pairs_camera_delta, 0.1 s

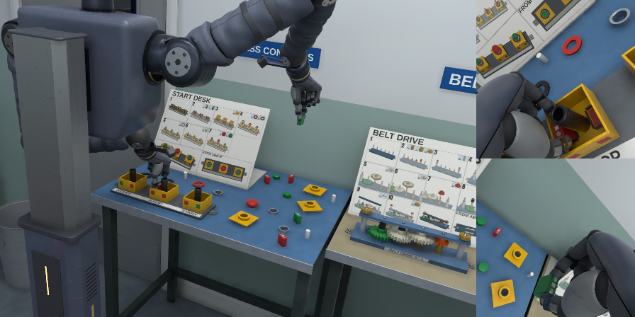R 193 -132 1362, 4 95 32, 47 -30 83, 10, tips 15 30 124, 15 63 125, 6 45 63, -10 43 56, -22 42 51. L -258 85 1474, -12 91 39, -41 31 -86, 12, tips 15 -28 125, 15 -65 126, 7 -45 64, -10 -43 57, -22 -41 52. Camera 700, 8 -92 -38

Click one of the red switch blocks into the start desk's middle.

R: position x=+0 y=+0 z=+0 grip=-10 thumb thumb_x=+4 thumb_y=+36 thumb_z=-16 index index_x=+7 index_y=-35 index_z=-18 middle middle_x=+0 middle_y=+0 middle_z=+0 ring ring_x=+0 ring_y=+0 ring_z=+0 little little_x=+0 little_y=+0 little_z=+0 | L: position x=+0 y=-1 z=+1 grip=-12 thumb thumb_x=+1 thumb_y=-11 thumb_z=-3 index index_x=+2 index_y=+10 index_z=-3 middle middle_x=+0 middle_y=+0 middle_z=+2 ring ring_x=+0 ring_y=+1 ring_z=+2 little little_x=+0 little_y=+0 little_z=+1
